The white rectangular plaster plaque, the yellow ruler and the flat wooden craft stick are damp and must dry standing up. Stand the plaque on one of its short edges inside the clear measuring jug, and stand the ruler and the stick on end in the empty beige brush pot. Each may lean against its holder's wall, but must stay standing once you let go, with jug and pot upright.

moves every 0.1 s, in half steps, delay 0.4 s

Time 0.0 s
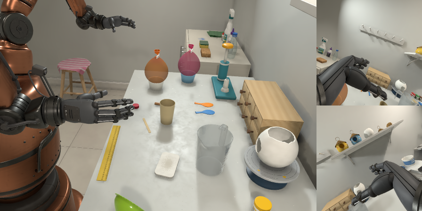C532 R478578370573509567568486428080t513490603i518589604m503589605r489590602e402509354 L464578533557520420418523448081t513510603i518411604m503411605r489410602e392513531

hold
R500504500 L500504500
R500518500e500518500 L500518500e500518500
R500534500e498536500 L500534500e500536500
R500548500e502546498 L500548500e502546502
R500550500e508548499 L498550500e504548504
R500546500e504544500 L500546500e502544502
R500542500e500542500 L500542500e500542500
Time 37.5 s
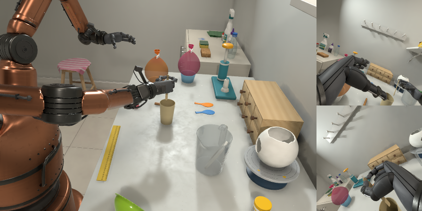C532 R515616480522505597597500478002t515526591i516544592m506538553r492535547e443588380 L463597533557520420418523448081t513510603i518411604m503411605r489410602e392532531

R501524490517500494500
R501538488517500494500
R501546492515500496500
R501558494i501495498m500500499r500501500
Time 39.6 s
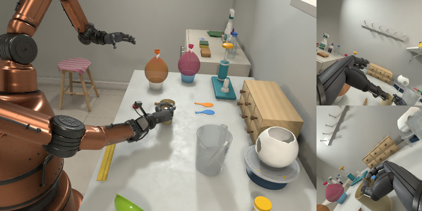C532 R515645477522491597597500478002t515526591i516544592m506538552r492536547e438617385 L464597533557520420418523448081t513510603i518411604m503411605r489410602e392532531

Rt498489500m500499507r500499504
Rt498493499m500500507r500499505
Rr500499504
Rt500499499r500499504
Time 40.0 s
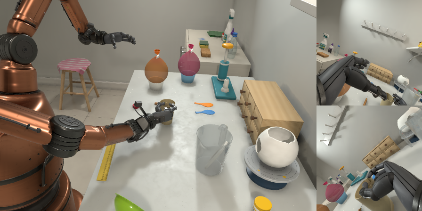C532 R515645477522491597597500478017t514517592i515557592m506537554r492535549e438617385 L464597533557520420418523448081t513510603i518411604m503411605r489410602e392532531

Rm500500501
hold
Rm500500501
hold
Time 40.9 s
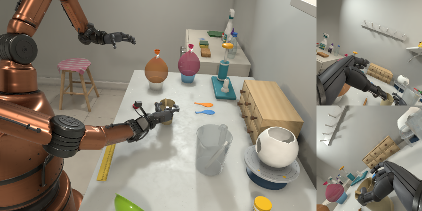C532 R515645477522491597597500478030t513510591i513569591m506536562r492534555e438617385 L464597533557520420418523448081t513510603i518411604m503411605r489410602e392532531

R470482444478498501500
R462486447467496504500
R457492457461496506500
R456498467461496506500
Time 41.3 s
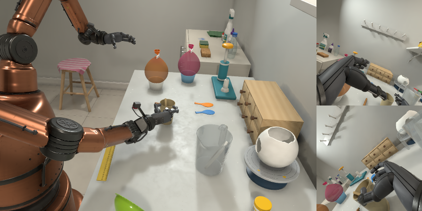C532 R513644470522494597597500478030t513510591i513569591m506536562r492534555e438613375 L464597533556519420418523448081t513510603i518411604m503411605r489410602e392532531

R457502473461496506500
R459506475461496506500
R458506477463496506500
R456506477463496506500
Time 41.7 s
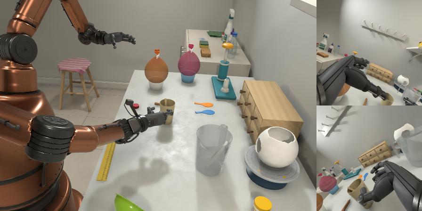C532 R506642460521515597598497480030t513510591i513569591m506536562r492534555e438600364 L463597533556520420418523448081t513510603i518411604m503411605r489410602e392532531

R456506479461496506500
R456506481461496506500
R458506481461496506500
R456506479463498506500
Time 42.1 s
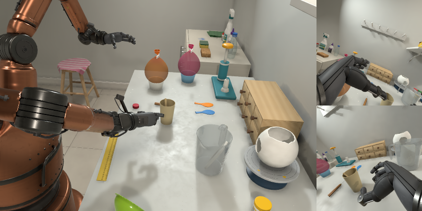C532 R497644454517542589598496483030t513510591i513569591m506536562r492534555e438579363 L464597533556519420418523448081t513510603i518411604m503411605r489410602e392532531

R456506479463498506500
R456506481461496506500
R454508481461496506500
R454508481461496506500
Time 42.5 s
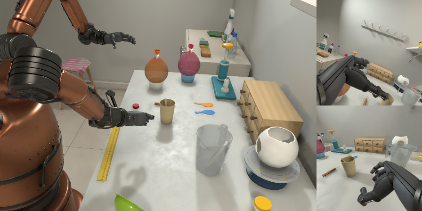C532 R487646449513566574599495487030t513510591i513569591m506536562r492534555e436561371 L464597533557519420418523448081t513510603i518411604m503411605r489410602e392532531

R456512481461498506500
R454516481461498506500
R454524481461496508500
R454530479463496508500
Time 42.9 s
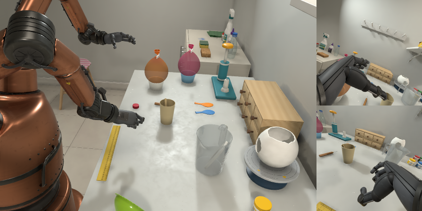C532 R476649442508587549600496491030t513510591i513569591m506536562r492534555e430544386 L464597533557519420418523448081t513510603i518411604m503411605r489410602e392532531

R456538481465498506500
R460544483467498504500
R469542486473498503500
R481534490482498502500
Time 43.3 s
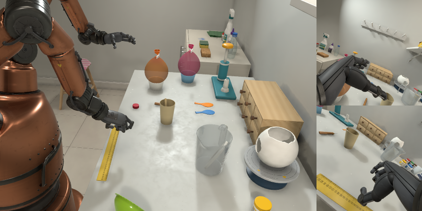C532 R467653437503597523600498495030t513510591i513569591m506536562r492534555e425538402 L463597533557520420418523448081t513510603i518411604m503411605r489410602e392532531

R491520495
hold
hold
hold
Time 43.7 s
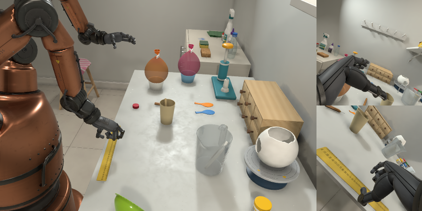C532 R459662433500600502600500497030t513510591i513569591m506536562r492534555e425542415 L463597533557519420418523448081t513510603i518411604m503411605r489410602e392532531

R502508500500502500500t500502500i500498500
R504518500t500504500i500496500m500500498r500500498
R504526498t500501500i500499500m499500500r500501500
R502530498t500501500r500500501
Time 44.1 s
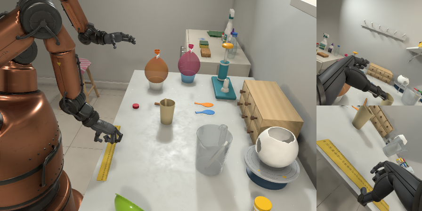C532 R458664432500600500600500497030t513510591i513569591m506536562r492534555e425543415 L463597533557520420418523448081t513510603i518411604m503411605r489410602e392532531

R502528498500502500500i500501500m500500501r500500501
R502524500
R500518500
R500512500
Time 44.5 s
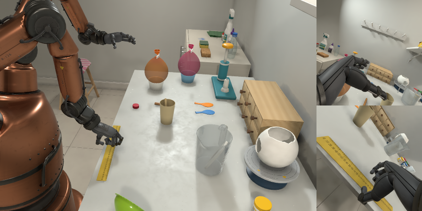C532 R459669432500600499600500496027t513512591i513567591m505536562r492534555e428548416 L464597533557520420418523448081t513510603i518411604m503411605r489410602e392532531

hold
hold
hold
R498502500t501505500i500495501
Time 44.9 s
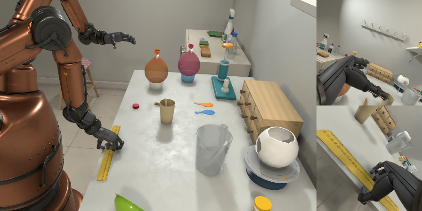C532 R459673432500600499600500495027t513512591i513567591m505537562r492534555e429552417 L463597533557520420418523448081t513510603i518411604m503411605r489410602e392532531

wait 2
R498502498i501495500
R498500498i500495500
Rt500498500i501495500
Ri500499500
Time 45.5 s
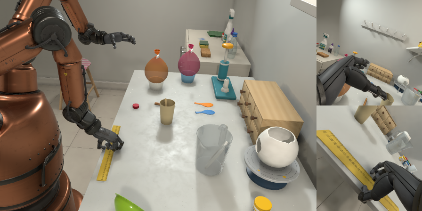C532 R459673432501600499600499495021t513516591i513563591m505537562r492534555e429552417 L464597533557520420418523448081t513510603i518411604m503411605r489410602e392532531

Rt500502499i500498499m500500499r500500499
Rt500504499i500498499m500500498r500500498
Rt500505499i500496499m500500497r500500497
Ri501495499
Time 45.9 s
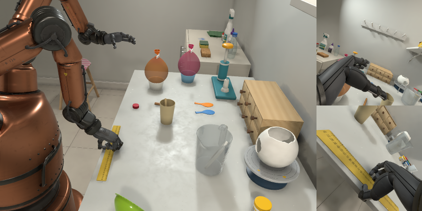C532 R459673432500600499600500495019t514517591i514559591m505537562r492534555e429551417 L464597533557520420418523448081t513510603i518411604m503411605r489410602e392532531

R500498500m500500497r500500498
R500496500t500503499r500501498
R500490500m500500498
R500480500502500500500t500504499i501494498m500500498r500501498
R502462502506498501500t500505498i501492497
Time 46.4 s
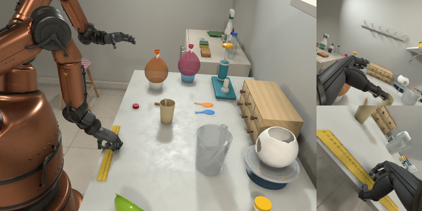C532 R459673432500600499600500495018t514517591i514559591m505537559r492534553e429551417 L463597533557520420418523448081t513510603i518411604m503411605r489410602e392532531

R502448502510498499500t500506498i501491497m500500498r500501498
R506430505514498500500t500507498m500500498r500501498
R507418509520498500500
R513406512526496499500
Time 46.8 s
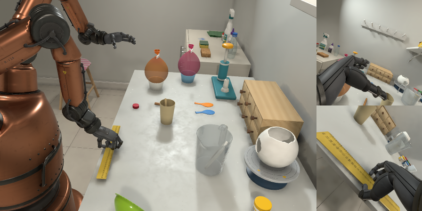C532 R459670432500600500600500495018t514518591i514559592m505537557r492535551e428549416 L464597533557519420418523448081t513510603i518411604m503411605r489410602e392532531

R516400516530496497500m500501498r500500499
R520400518534496500500
R526402523536496500500
R531406528536496500500
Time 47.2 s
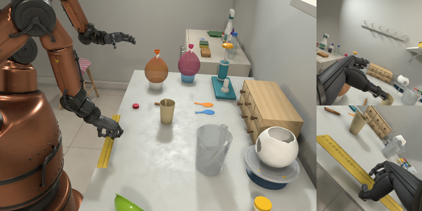C532 R460656434500599511600500497018t514517591i514559592m505537555r492536548e423538407 L464597533556519420418523448081t513510603i518411604m503411605r489410602e392532531

R533410532536496500500
R536414534536494500500
R540418539536494500500
R543426543538496500500
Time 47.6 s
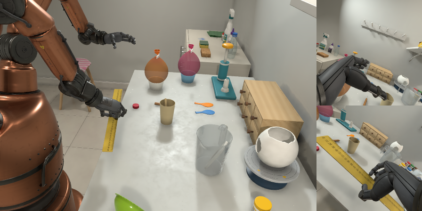C532 R465635439500594535600500500018t514517591i514559592m505538553r492536548e415527389 L463597533556519420418523448081t513510603i518411604m503411605r489410602e392532531

R545432545538496500500
R549440546538496500500
R551446548538496502500
R551454550538494502500
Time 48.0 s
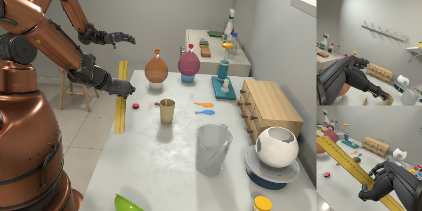C532 R473616447498581558600500503018t514517591i514559592m505538553r492536547e413526376 L463597533556519420418523448081t513510603i518411604m503411605r489410602e392532531

R552462552536494502500
R554472553538496502500
R552480552538496502500
R555490551538496502500
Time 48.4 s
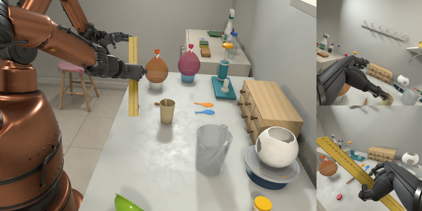C532 R483602459495562578600501506018t514517591i514559592m505538553r492536547e420536367 L463597533557520420418523448081t513510603i518411604m503411605r489410602e392532531

R554498553538496502500
R554510553538496502500
R553520550536496504500
R549530546534498504500
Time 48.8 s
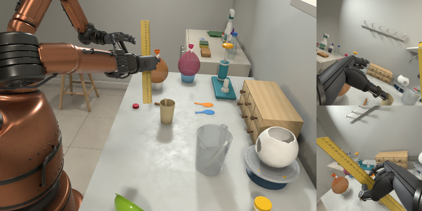C532 R496595472490535593599500511018t514517591i514559592m505538553r492536547e435563365 L464597533557520420418523448081t513510603i518411604m503411605r489410602e392532531

R542532541532498504500
R533532532524498503500
R522526523516498502500
R511514511510500501500
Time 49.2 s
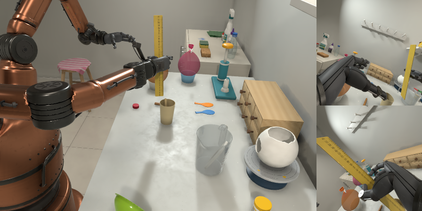C532 R506596482486512598599500514018t514517591i514559592m505538553r492536547e441586372 L464597533557520420418523448081t513510603i518411604m503411605r489410602e392532531

hold
hold
hold
hold
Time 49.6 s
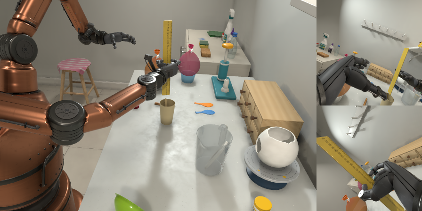C532 R513603490484494599599500516018t514517591i514559592m505538553r492536547e441608388 L464597533557520420418523448081t513510603i518411604m503411605r489410602e392532531

hold
R503504494510500503500
R505510489520500504500
R506520487522500505500
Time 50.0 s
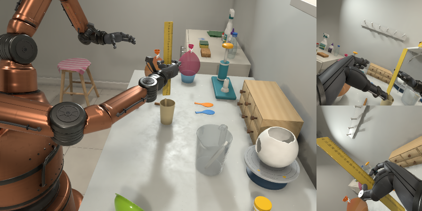C532 R513603490485493599599500515018t514517591i514559592m505538553r492536547e441609388 L464597533557520420418523448081t513510603i518411604m503411605r489410602e392532531

R505524489520500504500
R503520492514500504500
R500514498508500503500
R498508500
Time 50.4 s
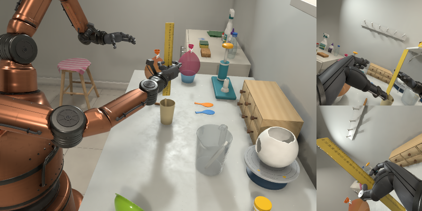C532 R514604489485483597599501515018t514517591i514559592m505538553r492536547e438616391 L464597533557520420418523448081t513510603i518411604m503411605r489410602e392532531

hold
hold
hold
R500500498
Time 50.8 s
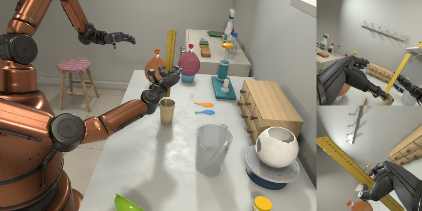C532 R515608488485475596599502516018t514517591i514559592m505538553r492536547e436621393 L464597533557520420418523448081t513510603i518411604m503411605r489410602e392532531

R500502498t500508497r500500499
R501502492
R502502486
R502500480
R502498480
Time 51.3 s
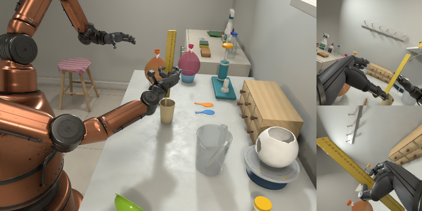C532 R514608488485475596599502516018t514517591i514559592m505538553r492536547e436621393 L464597533557520420418523448081t513510603i518411604m503411605r489410602e392532531

R502500482
R501504488
R501514492
R500524496
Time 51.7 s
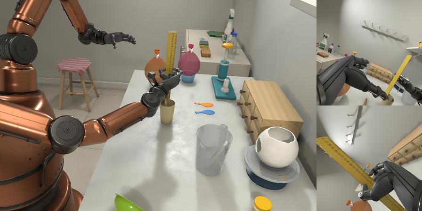C532 R515609484486475596599502516018t513517591i514559592m505538553r492536547e436622390 L464597533557520420418523448081t513510603i518411604m503411605r489410602e392532531

R500536498
R500546498e495512511
R500554498e499506512
R500556498e500502514
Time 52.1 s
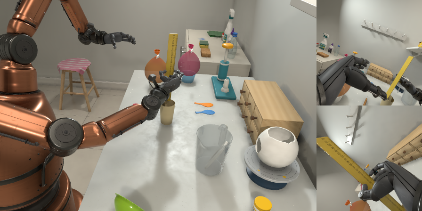C532 R515611482485475596599502516018t513517591i514559592m505538553r492536547e435623390 L464597533557520420418523448081t513510603i518411604m503411605r489410602e392532531

R500554500e500500518
R500548498e502498520
R500538498e502496518
R500528500e500498516
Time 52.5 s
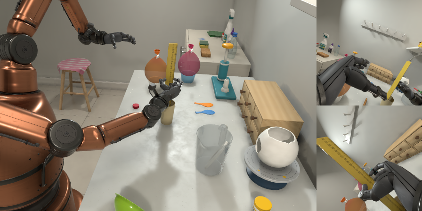C532 R516620482485475596599502516018t513517591i514559592m505538553r492536547e435625392 L464597533557520420418523448081t513510603i518411604m503411605r489410602e392532531

R500518500e501500512
R500512500e501498510
Re501498506
R500502500
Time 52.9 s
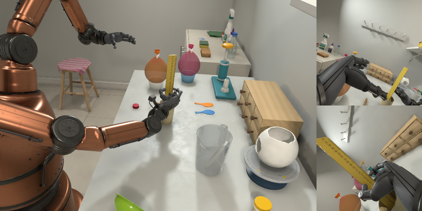C532 R515631481485475596599502516018t513517591i514559592m505538553r492536547e434624396 L464597533557520420418523448081t513510603i518411604m503411605r489410602e392532531

hold
hold
Rt500504499i501495499
Rt499500500i500499500
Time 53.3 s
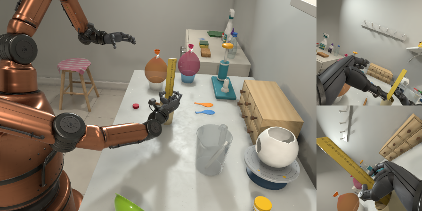C532 R516633481485475596599502516018t514517591i514559592m505538553r492536547e435624398 L463597533557520420418523448081t513510603i518411604m503411605r489410602e392532531

Rt500498500i500502500
Rt499495500i499505499
Rt499491500i499512500m500499502r500499502
Rt499487507i498518510m500500505r500499504
Rt500485512i499522513m500500505r500500505
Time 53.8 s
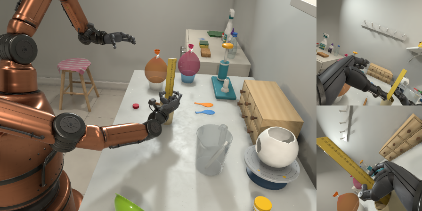C532 R516634481485475596599502516018t514517592i514559592m505538553r492536547e434624398 L463597533557520420418523448081t513510603i518411604m503411605r489410602e392532531

Rt500484512i500513511m500500505r500499505
Rt501490506m500500505r500499504
Rt500496502i501500501m500499504r500499504
Rt500498500i500501500
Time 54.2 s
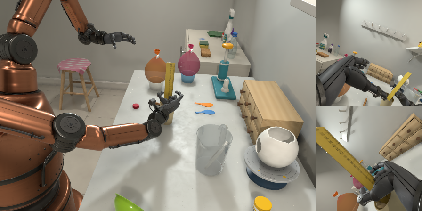C532 R516634481485475596599502516041t513504598i512579602m505537557r492535550e434624398 L464597533557520420418523448081t513510603i518411604m503411605r489410602e392532531

Rt499499500
hold
hold
R501500494
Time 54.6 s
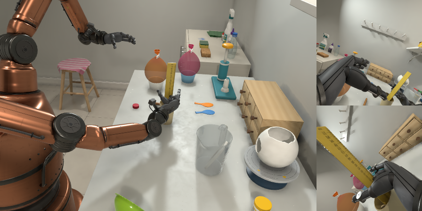C532 R516634481485475596599502516054t513494604i513584605m505537561r492534555e434624398 L464597533557520420418523448081t513510603i518411604m503411605r489410602e392532531

R501500488
R502500486
R502498486
R501498488
R501500488
R501500488
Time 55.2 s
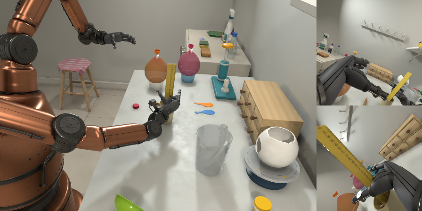C532 R516634480485475596599502516055t512493604i513585605m505536562r492534555e434624397 L464597533557520420418523448081t513510603i518411604m503411605r489410602e392532531

R501498488
R499498490
R499500490
R501500490
